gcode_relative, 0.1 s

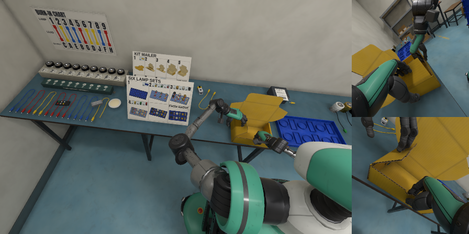R 437 -94 851, 4 0 -100, 100 -1 4, 0, tips 15 41 124, 21 53 125, 5 53 125, -13 54 121, -27 52 109. L 500 52 921, 0 -29 -96, 0 96 -29, 67, tips 15 -5 125, 21 -86 126, 5 -89 125, -12 -89 121, -27 -91 109. Base. Camera -83 385 1746, 58 4 -82, 13 -99 5

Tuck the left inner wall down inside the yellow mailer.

T1 G91 G1 X0.0 Y0.0 Z0.0 A0.0 B0.0 C0.0 S0.2
T1 M100 (index) -0.1 3.3 1.5
T1 M100 (middle) 0.6 1.3 1.3
T1 M100 (ring) 0.1 -0.9 -0.7
T2 G91 G1 X0.0 Y-0.3 Z-0.2 A0.0 B0.0 C0.0 S68.8
